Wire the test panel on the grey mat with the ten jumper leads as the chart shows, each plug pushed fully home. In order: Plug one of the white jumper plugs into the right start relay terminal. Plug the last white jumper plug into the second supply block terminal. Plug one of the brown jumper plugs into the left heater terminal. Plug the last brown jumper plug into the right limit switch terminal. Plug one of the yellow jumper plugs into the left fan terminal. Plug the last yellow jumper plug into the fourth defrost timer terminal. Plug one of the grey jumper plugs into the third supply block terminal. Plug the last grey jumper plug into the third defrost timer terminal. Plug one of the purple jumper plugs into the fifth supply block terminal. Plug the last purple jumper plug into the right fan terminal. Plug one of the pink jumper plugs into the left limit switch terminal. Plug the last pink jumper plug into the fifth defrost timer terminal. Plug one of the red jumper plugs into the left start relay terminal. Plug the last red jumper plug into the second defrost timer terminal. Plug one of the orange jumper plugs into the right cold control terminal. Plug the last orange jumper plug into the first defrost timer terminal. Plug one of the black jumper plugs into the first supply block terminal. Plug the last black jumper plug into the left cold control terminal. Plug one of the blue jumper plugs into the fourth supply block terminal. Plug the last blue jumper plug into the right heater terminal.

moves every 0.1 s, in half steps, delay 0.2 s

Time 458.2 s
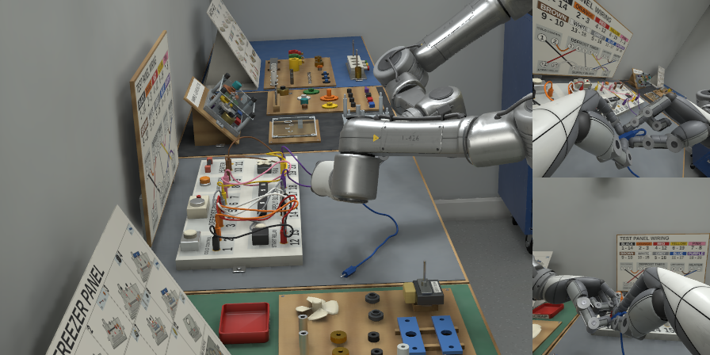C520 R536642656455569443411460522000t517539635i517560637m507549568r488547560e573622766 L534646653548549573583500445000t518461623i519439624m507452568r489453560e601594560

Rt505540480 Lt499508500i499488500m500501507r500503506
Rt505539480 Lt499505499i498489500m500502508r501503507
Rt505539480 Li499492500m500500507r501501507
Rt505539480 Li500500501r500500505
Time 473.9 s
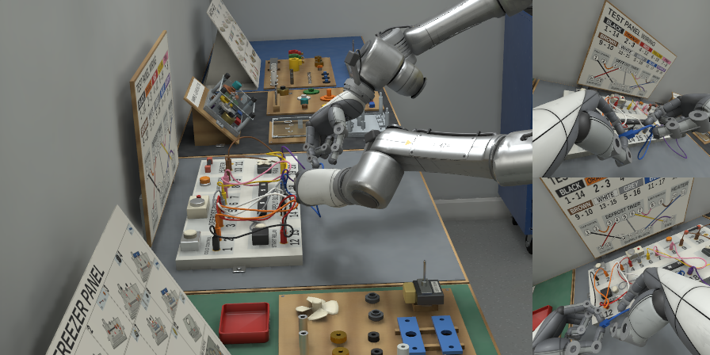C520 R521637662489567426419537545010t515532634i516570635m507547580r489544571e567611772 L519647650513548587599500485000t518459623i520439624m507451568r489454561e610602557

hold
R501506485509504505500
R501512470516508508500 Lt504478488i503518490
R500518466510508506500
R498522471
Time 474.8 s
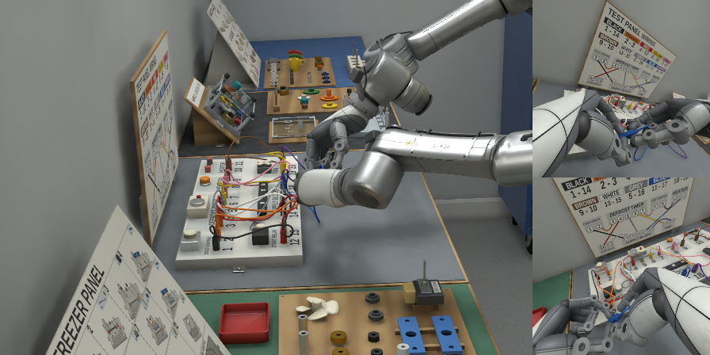C520 R519643654483571432420530552010t515532634i516570635m507547580r489544571e567612761 L519648650513547587599500485000t518459623i519439624m507451568r489454561e610602557

Rm499501500
hold
hold
Rt500499500
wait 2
Rm500499501
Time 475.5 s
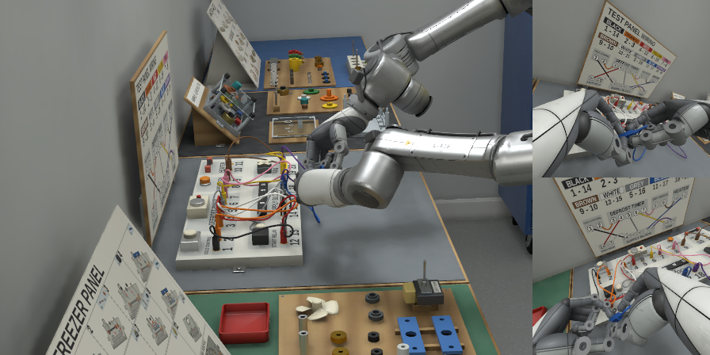C520 R519643654483571432420531551011t515532634i516570635m506548580r489544571e567613760 L519647650513547587599500485000t518459623i519439624m507451568r489454561e610602557

Rt500500501i500499500
Rt500504500i500496500
Rt501505500i500495500
R502500501t501506500i500495500m500500499
Ri501495500
Rt501506500i501495500
R501500503t501507499i500499500
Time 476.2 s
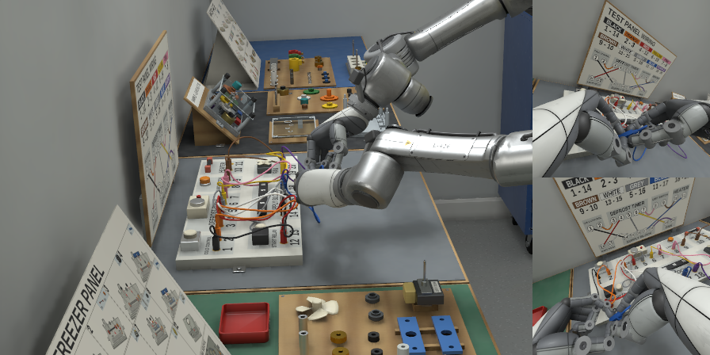C520 R519643654484571432420531551005t516534635i517565636m506547581r489544571e567613760 L519648650513547587599500485000t518459623i519439624m507451568r489454561e610602557

Rt502508499
Rt502509499
hold
Rt502510499
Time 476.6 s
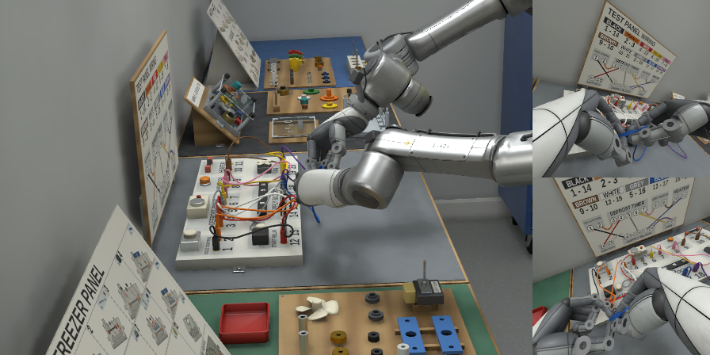C520 R520643654484571432420531551002t516537636i517564636m506547580r489544571e567613760 L519648650513547587599500485000t518459623i519439624m507451568r489454561e610602557

Rt502517494i502486495m500500499r500500499
Rt504531487i505472488m500500497r500500497
Rt506543478i508462480m500500496
Rt506542479r500500497
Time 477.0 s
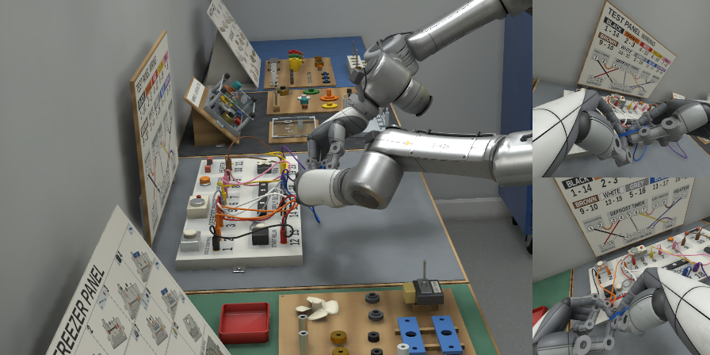C520 R520643654484571432420531551000t517539636i517563635m506547580r489544570e567613760 L519648650513547587599500485000t518459623i519439624m507451568r489454561e610602557

Rt506542479m500500497r500500497
Rt506542478m500500497r500500497
Rt506542478m500500497r500501497
Rt506542478m500500497r500501497
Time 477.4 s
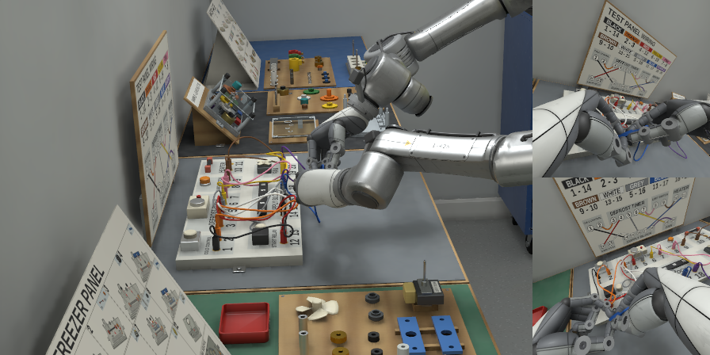C520 R520643654484571432420531551000t517540636i517561635m507547575r489544566e567613760 L519648650513547587599500485000t518459623i519439624m507451568r489454561e610602557

Rt506542479m500500497r500501497
Rt506541479m500500497r500501497
Rt506541479m500500497 Lt503482490i503514493
Rt506542479m500500497r500501499 Lt501493497i501506498
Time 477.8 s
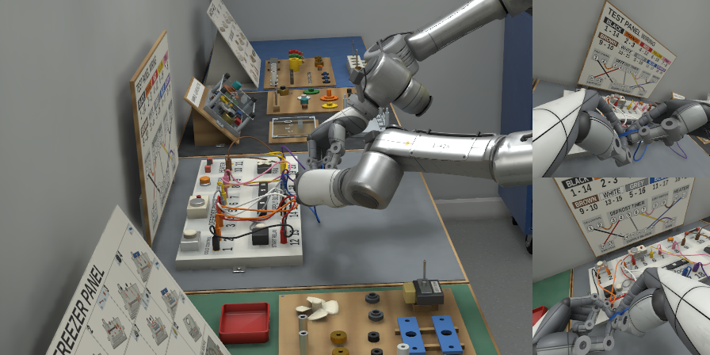C520 R520643654484571432420531551000t517540635i517561635m507548572r489545562e567613760 L519648650513547587599500485000t518459623i519439624m507451568r489454561e610602557

Rt506542479m500501497r500501499 Lt500501500i499500500
Rt506542479 Li499499500
Rt506542479 Lt500501500
Rt506542479 Lt500501500i500499500
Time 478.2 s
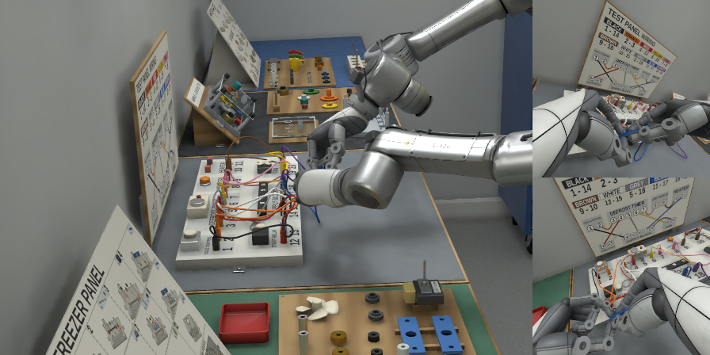C520 R520643654484571432420531551000t517540635i517561635m507549568r489546560e567613760 L519648650513547587599500485000t518460623i519438624m507451568r489454561e610602557

Rt506542479 Lt500504500i500497500
Rt506542479 Lt499509500i499493500m500501503r500501503
Rt506542479 Lt498513499i499490499m500501506r500501506
Rt506542479 Lt498513500i499495500m500500506r500501506
Rt506541479 Lt499509500m499500507r500501506
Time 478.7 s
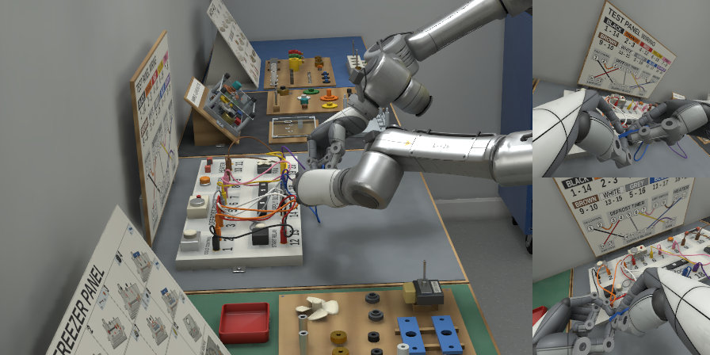C520 R520643654484571432420531551000t517540636i517561635m507549568r489546560e567613760 L519648650513547587599500485003t518461622i519434624m507452568r489454561e610602557

Rt506541479 Lt500500501i500501500m499500506r500502505
Rt506541479 Lt500496500i500501500m500501505
Rt506541479 Lm500500502
Rt506541479 Lm500500501
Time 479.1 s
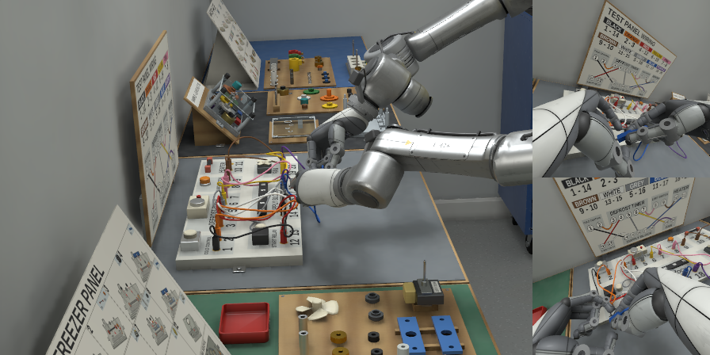C520 R519644654483571432420531551000t517540635i517562636m507549568r489546560e567613760 L519647650513548587599500485017t516474622i518428624m506452577r489456570e610602557

R503496503t506541479e496492500 L500494494t500499500m500500501
R503492508t506541479 L499492485
R499482519503498499500t506541479 L496488466
R494470532507496498500t506541479 L494482448
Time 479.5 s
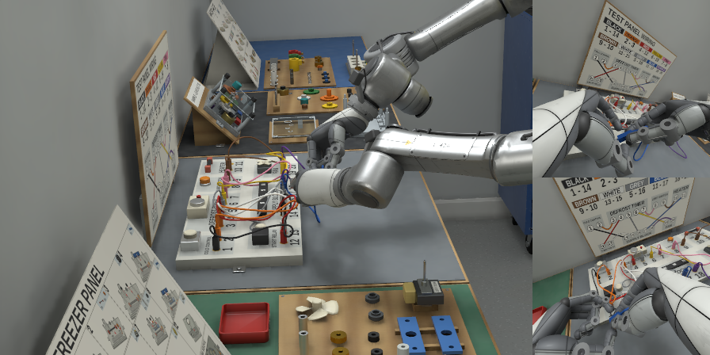C520 R519644654483571432420530552000t517540635i517562636m507549568r489546560e566612760 L518647649513547587599500485013t516470622i518429624m507453579r489457571e610602557

R480466559512496496500t506541479 L495476453
R466468583515494495500t506541479e486452559 L497470469
R458474599517492494500t506541479e488446570 L498462482
R455480605517490494500t506541479e492448570 L501454487e497474490
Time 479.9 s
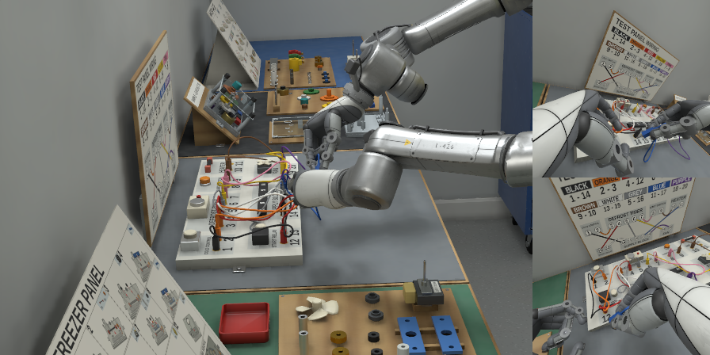C520 R517639661486575435419529551000t517540635i517562636m507549568r489546560e565608766 L517644640513547587599500486013t516470622i518429624m507453580r489457571e614602555

R454486604519490495500t506541479e499452564 L501456492e497476492
R453490606521490495500t506541479e501454558 L501462492e497482497
R454494604521490495500t506541479e505458553 L502470494e496488499
R454496604520490497500t506541479e505460547 L503472499e496490499
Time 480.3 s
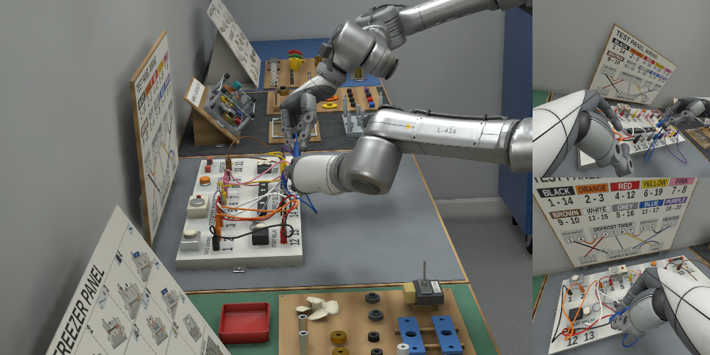C520 R507635683493583445417526549000t517540635i517562636m507549568r489546560e563597781 L516635636513548587599500486013t516470622i518429624m507453580r489457571e615596553

R452498604520490499500t506541479e507464543 L502476501e496492500
R452502604520490499500t506541479e509468538 L502482501e496496500
R453506606522490500500t506541479 Le495500502
R454508604522488500500t506541479 L502498501
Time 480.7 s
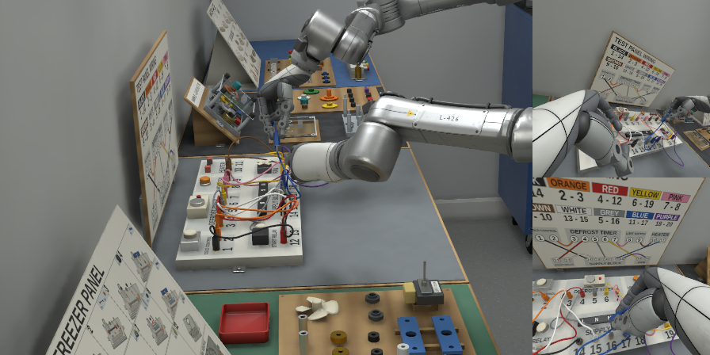C520 R497635706499591458414520546000t517540635i517562636m507549568r489546560e565588793 L517630635513548587599500485013t516470622i518429624m507453580r489457571e615593552

R454512602521488502500t506541479
R455516601521488502500t506541479
R454522602523488502500t506541479
R453524600522488504500t506541479e506492511
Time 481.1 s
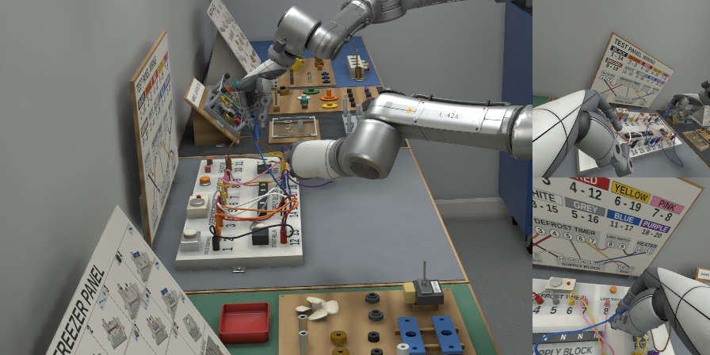C520 R486638729502596473410513541000t517540635i517562636m507549568r489546560e567583801 L516629635513548587599500485013t516470622i518429624m507453580r489457571e615592552

R456532597519488505500t506541479e505498508
R458540593519488505500t506541479e504510501
R465550581519488505500t506541479e502522494
R471556564515490506500t506541479e502528490
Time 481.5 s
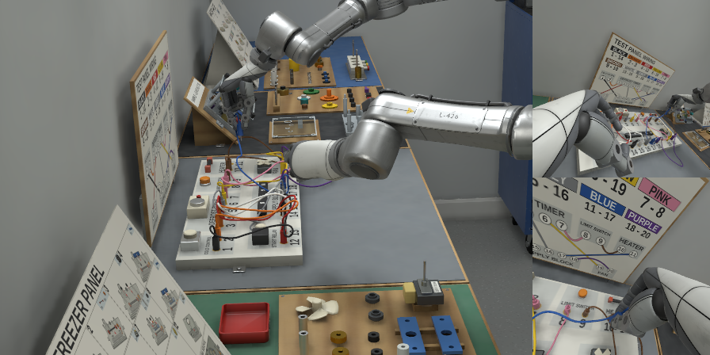C520 R475644751503599489406506533000t517540635i517562636m507549568r489546560e569581804 L516629635513548587599500485013t516470622i518429624m507453580r489457571e615592552

R482554540509494505500t506541479
R495542519t506541479
R500522506t506541479
R502508501t506541479
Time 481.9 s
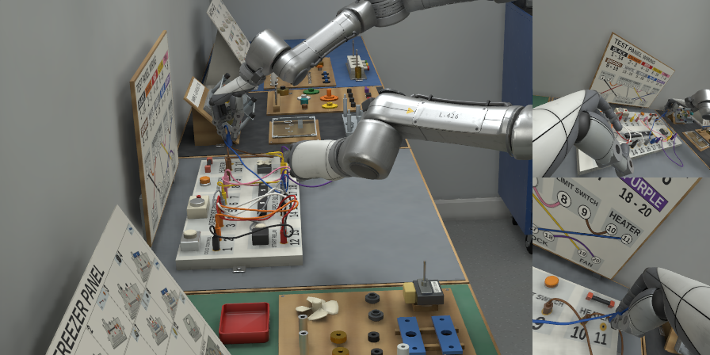C520 R468656766501600500404501527000t517540635i517562636m507549568r489546560e569586803 L516629635513548587599500485013t516470622i518429624m507453580r489457571e615592552

Rt506541479
Rt506541479
Rt506541479
R504500501t506541479
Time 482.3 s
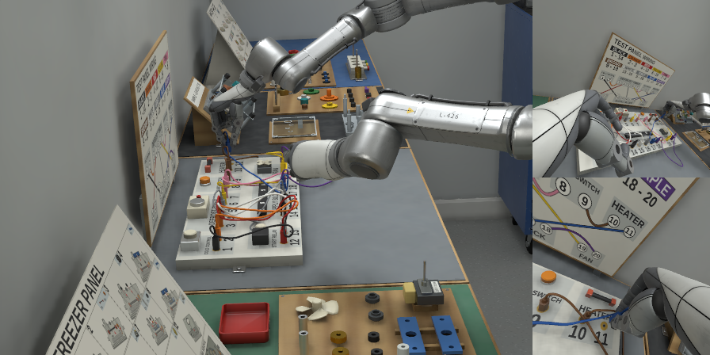C520 R467659766500600500404500527000t517540635i517562636m507549568r489546560e570588802 L516629635513548587599500485013t516470622i518429624m507453580r489457571e615592552

R506508502498500499500t506541479
R506518502496500500500t506541479
R504518501t506541479
R504514501t506541479
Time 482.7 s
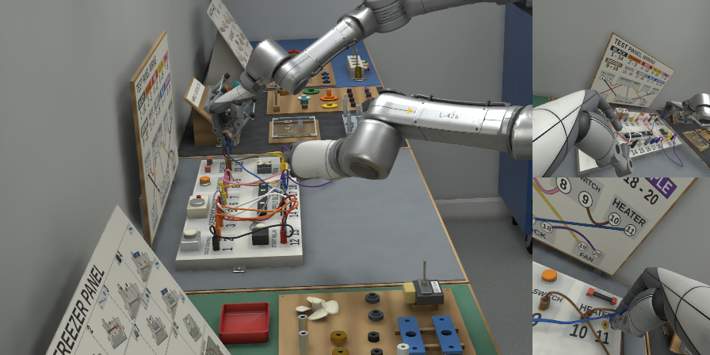C520 R468660766500600500404500527000t517540635i517562636m507549568r489546560e570588803 L516629635513548587599500485013t516470622i518429624m507453580r489457571e615592552

R503510503t506541479
R503508503t506541479
R502506501t506541479
R502506501t506541479
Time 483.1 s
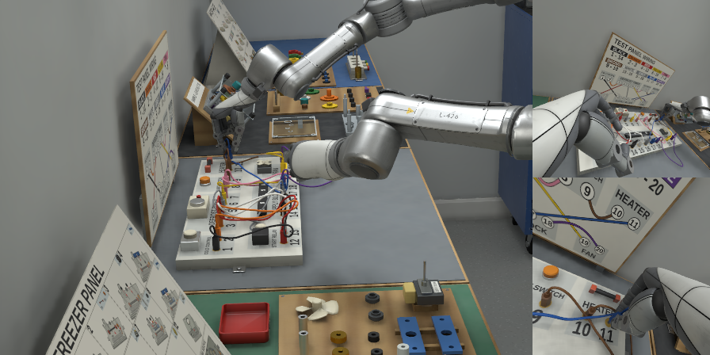C520 R468663766500600499404500527000t517540635i517562636m507549568r489546560e570591802 L516629635513548587599500485013t516470622i518429624m507453580r489457571e615592552

Rt506541479
Rt506541479
Rt506541479
Rt506541479
Rt506541479
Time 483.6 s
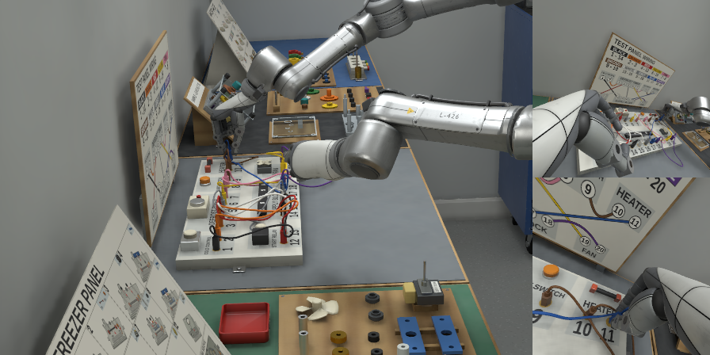C520 R468664766499600499404500527000t517540635i517561636m507549568r489546560e570592802 L516629635513548587599500485013t516470622i518429624m507453580r489457571e615592552

R504508501t506541479
R503512503t506541479
R503516503t506541479
R502516501t506541479
R504518501t506541479
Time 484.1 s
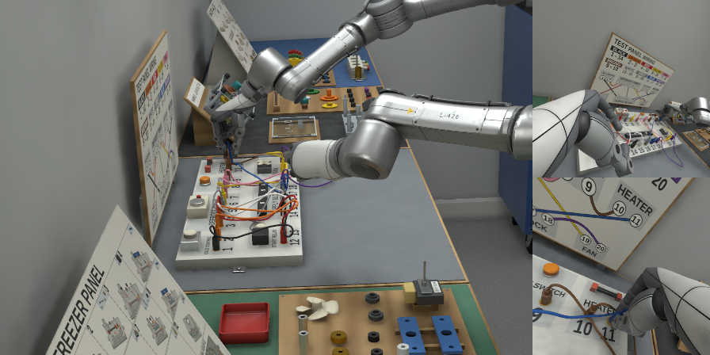C520 R468665766499600499404500527000t517540635i517561636m507549568r489546560e570592801 L517629635513548587599500485013t516470622i518429624m507453580r489457571e615593552

R503520503t506541479
R503520503t506541479
Rt506541479
Rt506541479
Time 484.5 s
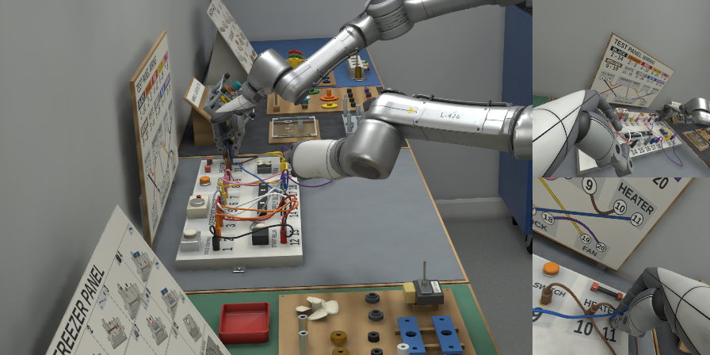C520 R468666766499600499404499527000t517540635i517561635m507549568r489546560e570593801 L517629635513548587599500485013t516470622i518429624m507453580r489457571e615593552

Rt506541479
Rt506541479
Rt506541479
Rt506541479 Lt500501500i500499500
R504506501t503530486i505474487m500500502r500499502 L503492503t499505500i499495500
R504498501t499503497i501497497m500500505r500498506 L505484504497500501500t499508500i499492500
Rt497483499i499516500m500497508r500498507 L505482504491500501500t499509500i499492499
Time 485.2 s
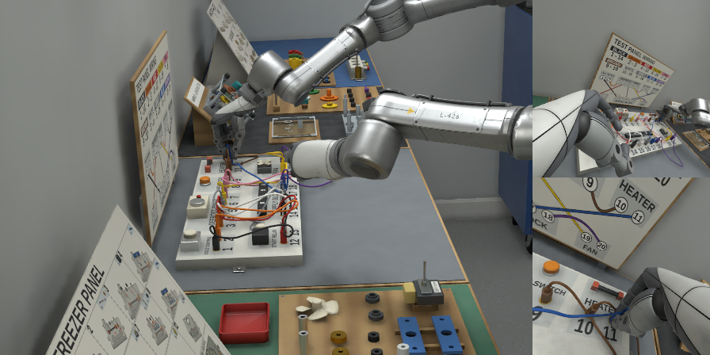C520 R468667766499600498404500527000t517540635i517561636m507549568r489546560e570593801 L517629635513548587599500485013t516470622i518429624m507453580r489457571e615593552

R502496501t497479499i499520500m500498508r500499506 L507484503487500501500
R503492499t497481500i499521501r500499506 L509484504484502502500i500498500
R503490497t499492500i499515500 L513484505483502504500
R500484489t500499500i499510500m500500503 L513484505479500505500
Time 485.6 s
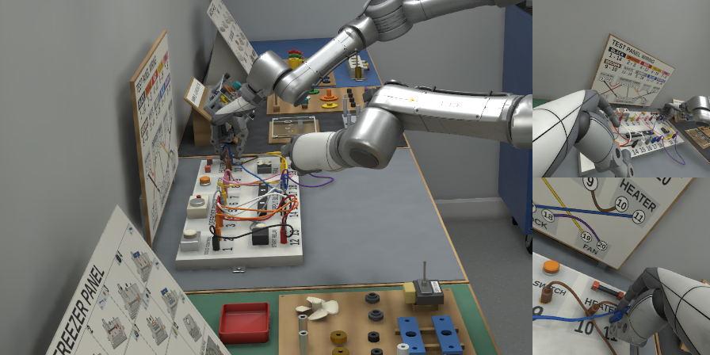C520 R468667766500600499404500527016t515527634i517573635m507546576r489544567e570593801 L517627635513553584599500486027t515479622i517420623m507453580r489457571e615587550

R496474481 L512486507475500503500
R493458474e485474483 L514486508474502505500
R493444469i499501500 L516486508474502505500
R508434479498496499500i500495500 L519488507473500504500
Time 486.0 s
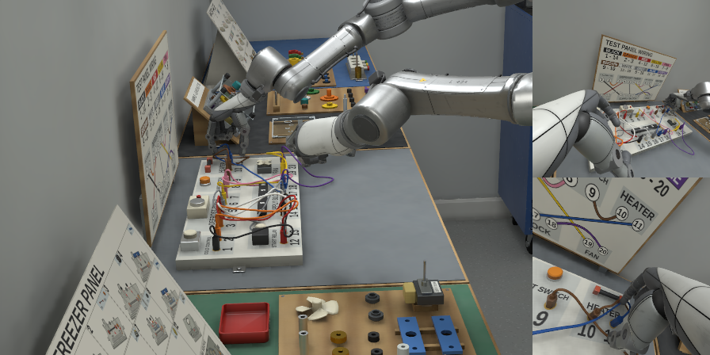C520 R467663764499600499404500527031t514520634i516587635m507547580r489543571e569592800 L519624635512565575599500485028t515480622i517419624m507453580r489457571e614578549

R527432496497492501500i500493500 L521488508474500505500
R554428510496488500500 L521490512474502505500
R576428514494484500500e545454577 L519490512474502505500
R590432517492482499500e553454580 L519492512473502504500
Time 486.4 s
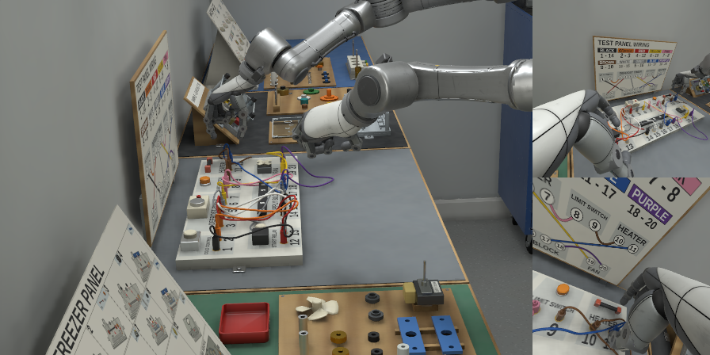C520 R468650759499600498403499524029t514520634i516584635m507547580r489543572e569584803 L522623636510579561599500484028t515480622i517419624m507453580r489457571e615573548

R597440516492482499500e559458576 L518496509473502504500
R601446515492480499500e563460571 L518498509474502505500
R603452516493480497500e569458567 L518496509475500503500
R606456515493482497500e571456561 L519498507477500504500
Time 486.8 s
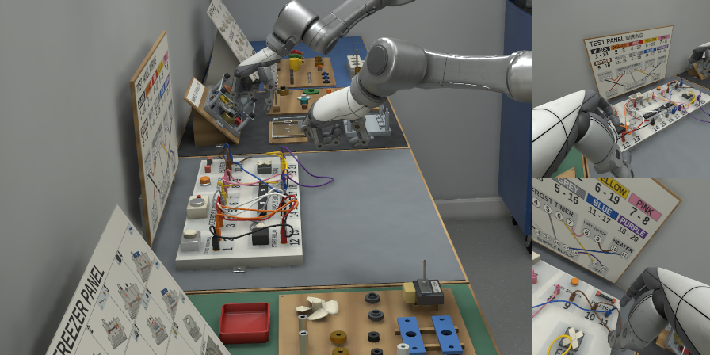C520 R486636762498600493401499512028t514520634i516582635m507547580r489543572e581575821 L526622637507590543599500483028t515480622i517419624m507453580r489457571e613572549

R606458515493482497500 L517498506479502505500e482498508
R609464516491480496500 L515500506480502503500
R609470516491480496500 L511500504484502502500
R598484514493482497500 L511506504489500502500
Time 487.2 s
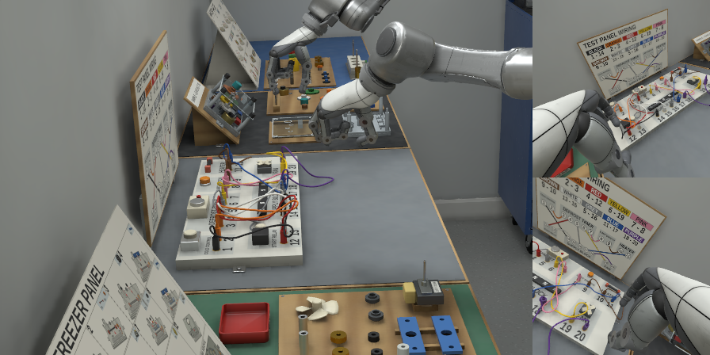C520 R508626765499599488400499498028t514520634i516582635m507547580r489543572e597565835 L529622638505596527598500482028t515480622i517419624m507453580r489457571e610572550

R579494511495486496500 L509506504491500501500
R555508508497492497500 L507508503
R533518504497496497500 L504508500
R515514501 L503506499
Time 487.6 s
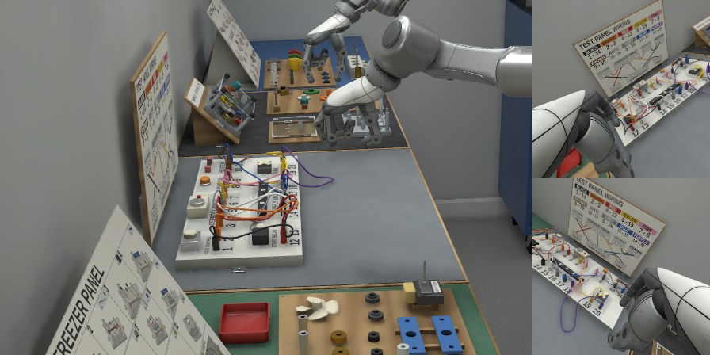C520 R529622768501599484401499486028t514520634i516582635m507547580r489543572e614558844 L531623638503598518598500482028t515480622i517419624m507453580r489457571e607572552

R506504500
hold
L504498500499500502500
hold
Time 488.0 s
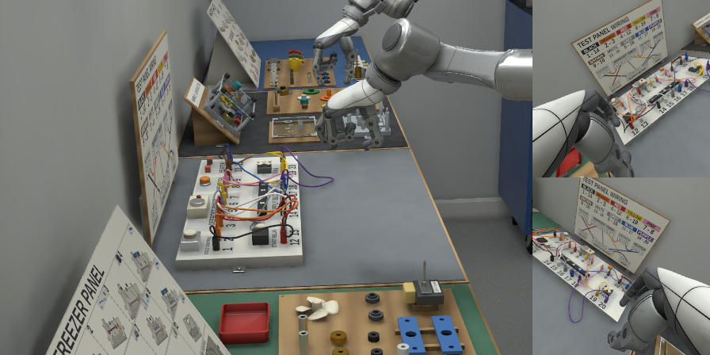C520 R533624768503598483401500484028t514520634i516582635m507547580r489543572e617558845 L532624638503598517598500482028t515480622i517419624m507453580r489457571e607573552

hold
hold
hold
R501500498
L501500498
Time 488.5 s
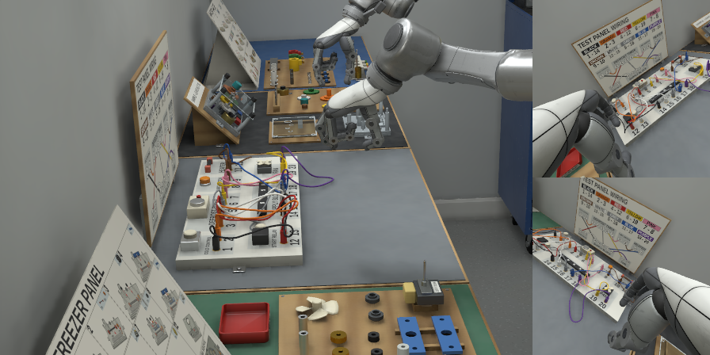C520 R533624768503598483401500484028t514520634i516582635m507547580r489543572e617558845 L532624638503599517598500482028t515480622i517419624m507453580r489457571e607573552

hold
hold
R502498501 L503498499
hold
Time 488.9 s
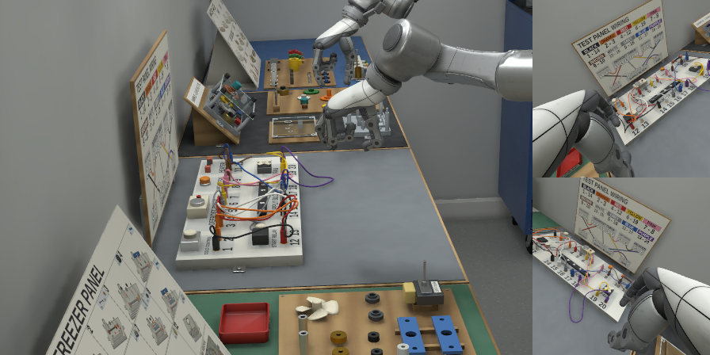C520 R533625768503598483401500484028t514520634i516582635m507547580r489543572e617558845 L531624638503599517598500482028t515480622i517419624m507453580r489457571e608573552

hold
hold
hold
hold
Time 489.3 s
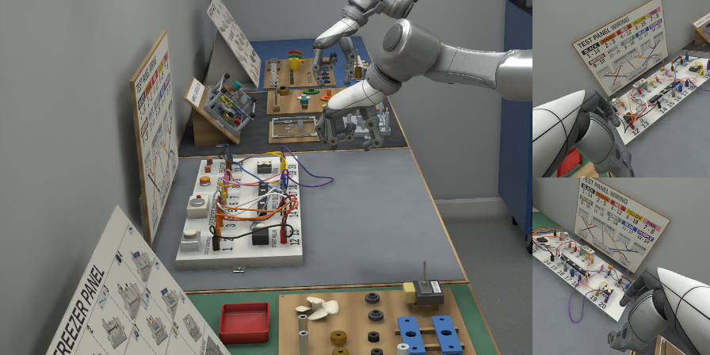C520 R533625768503598483401500484028t514520634i516582635m507547580r489543572e617558845 L532624638503599517598500482028t515480622i517419624m507453580r489457571e608573552

hold
hold
hold
hold
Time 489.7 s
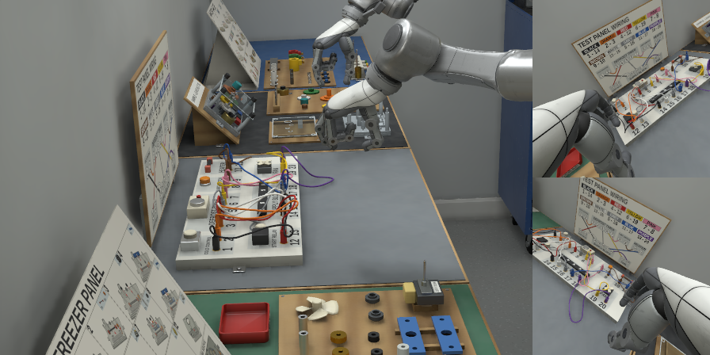C520 R533625768503598483401500484028t514520634i516582635m507547580r489543572e617558845 L532624638503599517598500482028t515480622i517419624m507453580r489457571e608573552

done
